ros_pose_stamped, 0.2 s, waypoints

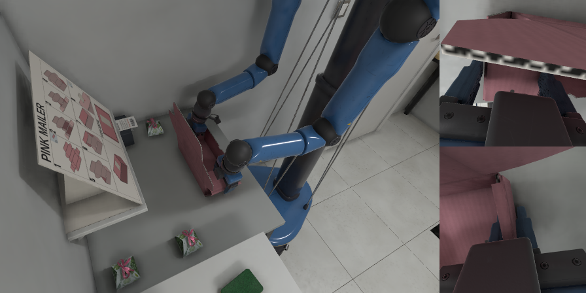R 478 -154 23, 32 -1 -95, 1 -100 2, 14. L 463 123 90, 0 -27 -96, 1 -96 27, 79. Base. Camera 772 573 875, -35 -57 -75, -89 45 8
right_pose: {position: {x: 0.4783, y: -0.1538, z: 0.0225}, orientation: {x: 0.986, y: 0.008, z: 0.165, w: 0.009}}
right_gripper: {position: 0.0137}
left_pose: {position: {x: 0.4628, y: 0.1233, z: 0.0897}, orientation: {x: 0.991, y: 0.004, z: 0.000, w: 0.136}}
left_gripper: {position: 0.0793}
base: {forward: 0.0000, left: 0.0000, turn_left: 0.000}

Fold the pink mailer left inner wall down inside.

right_pose: {position: {x: 0.4783, y: -0.1548, z: 0.0063}, orientation: {x: 0.985, y: 0.007, z: 0.173, w: 0.020}}
right_gripper: {position: 0.0090}
left_pose: {position: {x: 0.4649, y: 0.1162, z: 0.0883}, orientation: {x: 0.987, y: 0.005, z: -0.002, w: 0.159}}
left_gripper: {position: 0.0533}
base: {forward: 0.0000, left: 0.0001, turn_left: 0.000}
